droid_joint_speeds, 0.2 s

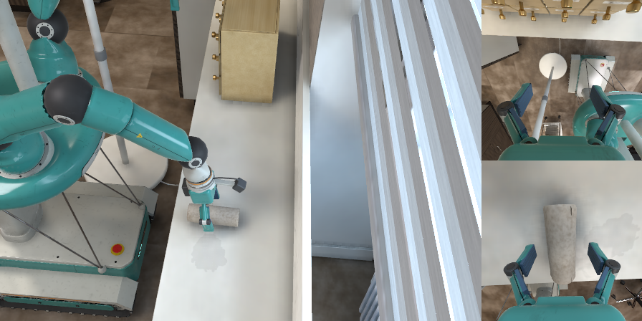R joints 4 43 96 -36 34 25, 568 -238 31, 18 0 -98, -3 -100 0, 88. L joints 13 5 102 -21 69 -6, 401 365 250, 0 0 -100, 0 -100 0, 96. Torso joints 430. Camera 675 -966 1115, -3 64 -77, 100 8 2

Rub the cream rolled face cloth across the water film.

[-0.09, -0.25, 0.01, 0.19, 0.23, -0.15, 0.08, 0.00, 0.00, 0.00, 0.00, 0.00, 0.00, 0.00, 0.000]
